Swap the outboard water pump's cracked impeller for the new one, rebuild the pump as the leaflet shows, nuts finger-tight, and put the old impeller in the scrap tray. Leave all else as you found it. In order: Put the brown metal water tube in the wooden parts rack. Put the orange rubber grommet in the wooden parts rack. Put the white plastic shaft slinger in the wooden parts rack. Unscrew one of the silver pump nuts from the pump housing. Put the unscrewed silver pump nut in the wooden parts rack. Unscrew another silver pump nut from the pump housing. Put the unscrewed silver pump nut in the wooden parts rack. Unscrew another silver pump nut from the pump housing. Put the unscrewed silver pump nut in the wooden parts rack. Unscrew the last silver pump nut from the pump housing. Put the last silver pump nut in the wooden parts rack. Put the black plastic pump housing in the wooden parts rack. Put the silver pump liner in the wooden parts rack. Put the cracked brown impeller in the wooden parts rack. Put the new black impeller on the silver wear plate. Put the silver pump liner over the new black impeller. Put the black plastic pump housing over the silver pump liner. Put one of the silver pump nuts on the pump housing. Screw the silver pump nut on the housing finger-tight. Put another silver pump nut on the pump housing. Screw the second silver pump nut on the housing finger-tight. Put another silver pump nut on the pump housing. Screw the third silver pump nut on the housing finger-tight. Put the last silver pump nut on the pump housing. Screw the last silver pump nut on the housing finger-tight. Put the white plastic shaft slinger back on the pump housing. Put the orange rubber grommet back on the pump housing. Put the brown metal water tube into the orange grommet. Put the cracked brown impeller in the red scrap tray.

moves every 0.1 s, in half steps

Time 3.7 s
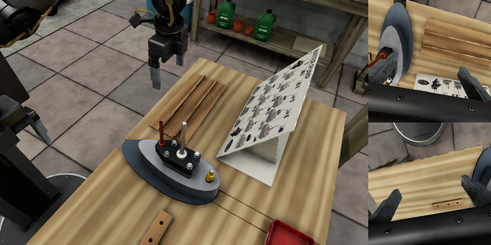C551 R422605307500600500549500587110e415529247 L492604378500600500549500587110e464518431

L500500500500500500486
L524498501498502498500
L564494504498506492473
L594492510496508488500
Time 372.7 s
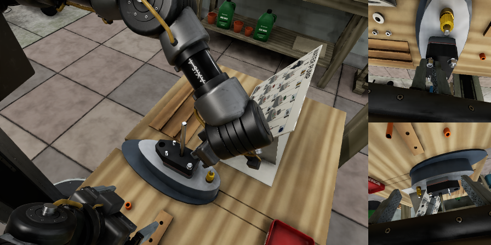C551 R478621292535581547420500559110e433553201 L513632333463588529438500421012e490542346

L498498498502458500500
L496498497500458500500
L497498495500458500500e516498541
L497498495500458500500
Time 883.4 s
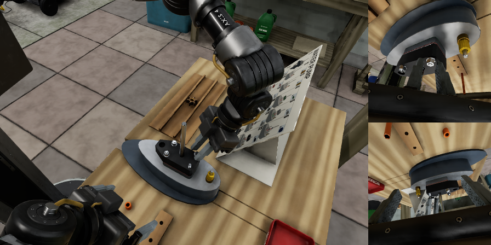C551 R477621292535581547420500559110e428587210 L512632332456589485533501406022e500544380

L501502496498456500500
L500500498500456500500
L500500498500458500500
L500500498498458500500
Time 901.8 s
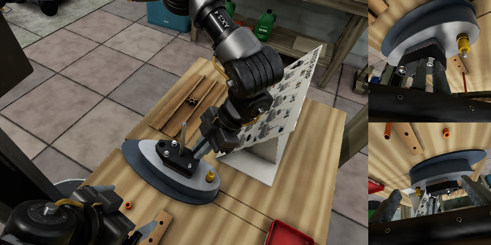C551 R477621292535581547420500559110e429587210 L512633332454588489524500403012e500544379

L500502502500542500500
L500500502500542500500
L500500502500542498500
L500500502500542498500
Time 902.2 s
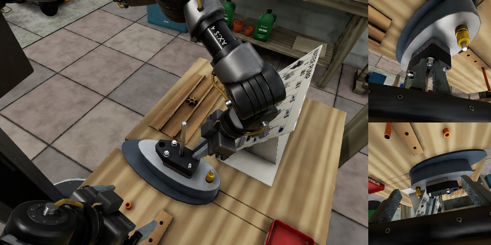C551 R477621292535581547420500559110e429587210 L512633333453588502494499400012e497542365

L500500502500542498500
L500502502500542498500
L500502502500542500500
L500502502500542500500
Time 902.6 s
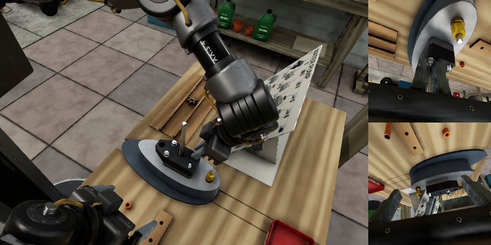C551 R477621292535581547420500559110e429587210 L512633333456588516465499406012e494540355

L500502502502544500500
L499502504500544500500
L499502504500542500500
L501502504500540500500
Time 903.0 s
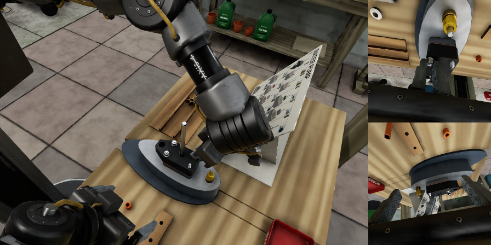C551 R477621292535581547420500559110e429587210 L513633333463588529438500421012e491540347

L501502504500542500500
L501502504500542500500
L501502504500542500500
L501502504500540500500
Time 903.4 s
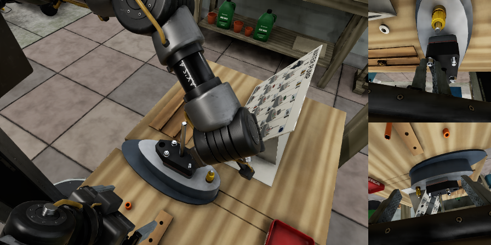C551 R477621292535581547420500559110e429587210 L513633333473588538418500443012e489539343

L501502504500526500500
hold
hold
L502502502500500500514
L502502502500500500510
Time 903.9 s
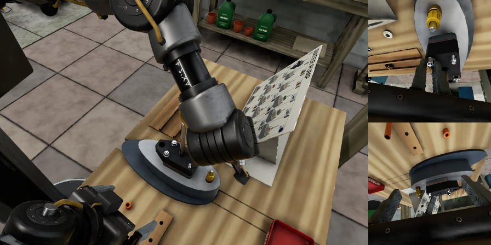C551 R477621292535581547420500559110e429587210 L513633333476588540414500450012e488538342

hold
hold
L500500500500496500500
L498500500500482498500
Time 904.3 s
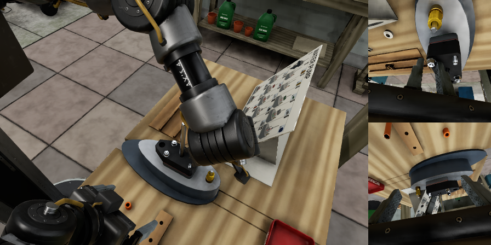C551 R477621292535581547420500559110e429587210 L513633334476588540414500449022e488538342

L496500499500468498500
L498500498500460500500
L498500498500458502500
L498500498500456502500
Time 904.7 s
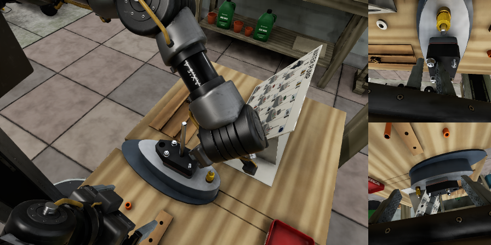C551 R477621292535581547420500559110e429587210 L513633333467588533429500429022e490541344

L496500497500456500500e510506524
L498500498500458500500
L498500498500458500500e513498532
L498500500500458500500
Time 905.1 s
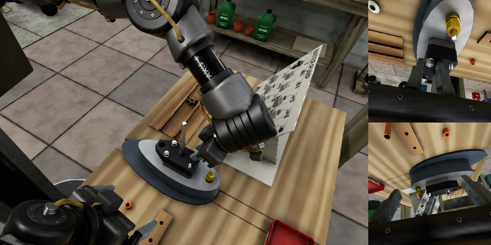C551 R477621292535581547420500559110e429587210 L512633333458588522454500411022e492543349

L500498500500458500500
L500498500500458500500
L498500500500458500500e518498553
L498500500500458500500
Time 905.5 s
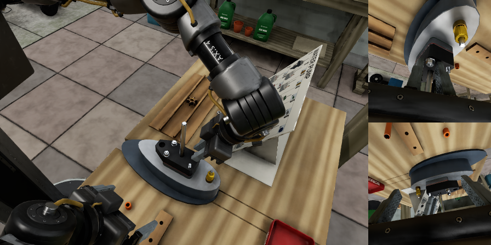C551 R477621292535581547420500559110e429587210 L512633333454588509482500402022e496543359

L500500498498458500500
L500502498500458500500
L502500498500458500500
L500498498500458500500e510502568
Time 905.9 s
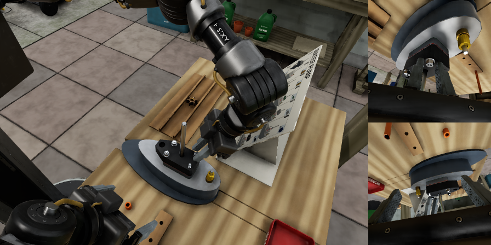C551 R477621292535581547420500559110e429587210 L512633332453588495512501401022e499545371

L498498500498458500500
L498496498498458500500
L498500498500458500500
L501500496500458500500
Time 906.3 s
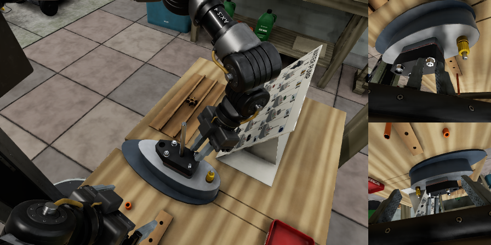C551 R477621292535581547420500559110e429587210 L512633332457588481541500409022e500546386

L500500498500458500500
L500498498498456500500
L498500500498458500500
L500500500500458502500
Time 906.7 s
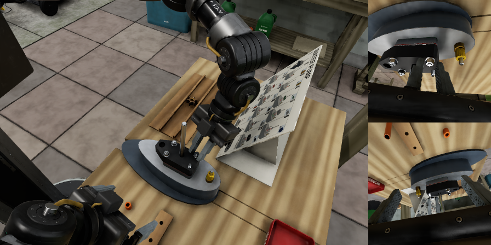C551 R477621292535581547420500559110e429587210 L512633331465588469566500425022e499551399

L500500500500458502500
L502500498500458500500
L502500500500460500500
L500500500498474500500
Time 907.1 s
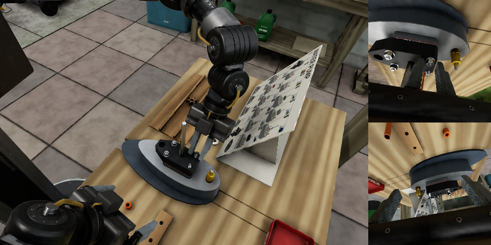C551 R477621292535581547420500559110e429587210 L513633331475588460585500447022e497555409

L500500500
hold
hold
hold
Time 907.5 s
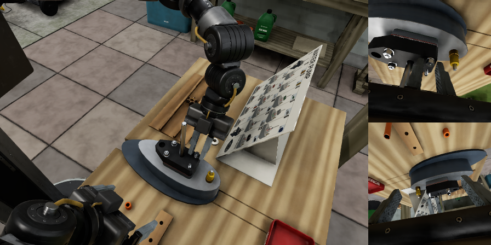C551 R477621292535581547420500559110e429587210 L513633331477588459587500451022e497556411

L498500500500500500478
hold
hold
hold
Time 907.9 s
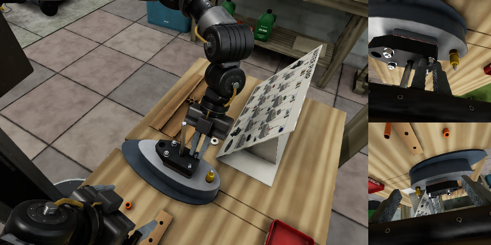C551 R477621292535581547420500559110e429587210 L513633331477588458587500451012e496556411

hold
hold
L500500500502504500500
L498500502502516500500
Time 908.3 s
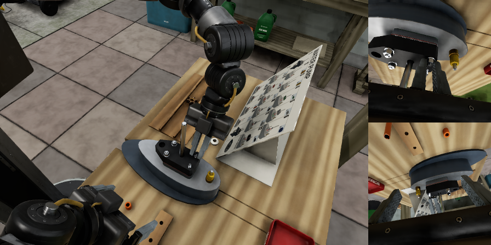C551 R477621292535581547420500559110e429587210 L513633331477588459587500450012e497556410

L498500502500532500500
L500502500500540500500
L500502500500542500500
L500502500500542498500
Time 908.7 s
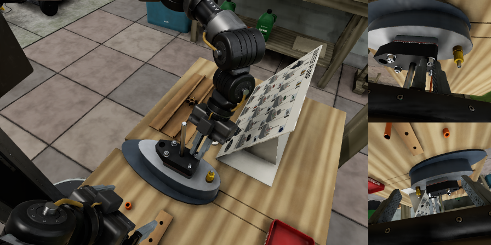C551 R477621292535581547420500559110e429587210 L512633332467588466572500430012e499553402

L500500502500542498500
L500500502500542498500
L500502502500542500500
L500500502500542500500
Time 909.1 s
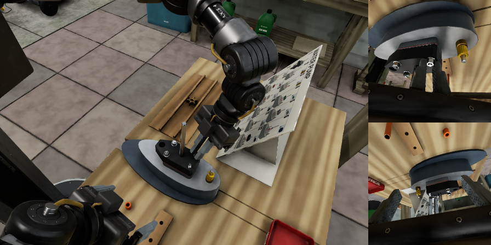C551 R477621292535581547420500559110e429587210 L512633332458588477548500412012e500549390

L500500500500542498500e500470431
L500500500500542498500
L500500502500542498500
L500500502500542498500
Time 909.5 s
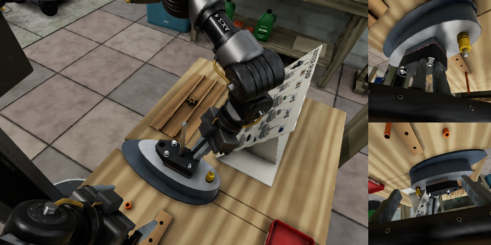C551 R477621292535581547420500559110e429587210 L512633332454588490520500402012e499544375

L502500502500542498500
L502500502500542498500
L502500502500542498500
L502500502500542500500
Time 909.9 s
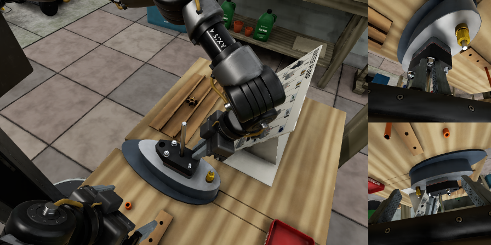C551 R477621292535581547420500559110e429587210 L512633333453588504490500400012e497542362

L502502502500542500500
L502502502500542498500
L502502500500544498500
L502502502500542500500
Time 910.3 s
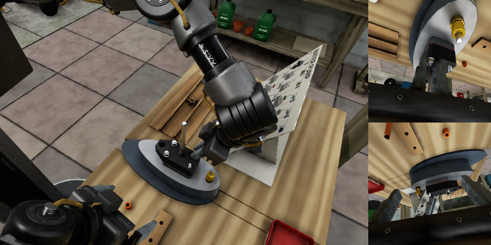C551 R477621292535581547420500559110e429587210 L512633333457588518461500408012e493540352

L504502503500542500500
L502502502500542500500
L502502502500542500500
L504502503500542500500
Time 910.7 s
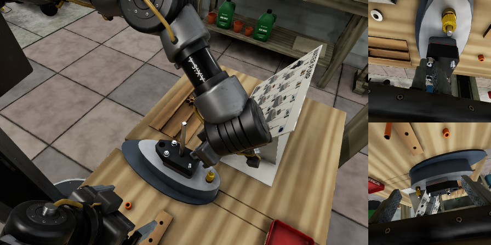C551 R477621292535581547420500559110e429587210 L512633333464588530436500424012e490541345

L504502503500542500500
L504500503500542500500
L504500503500540500500
L504500503500526500500
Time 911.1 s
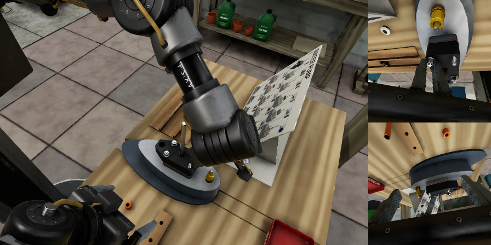C551 R477621292535581547420500559110e429587210 L513633334474588540416500446012e488539342

hold
hold
L502500502498498498514
L502500502498498498510
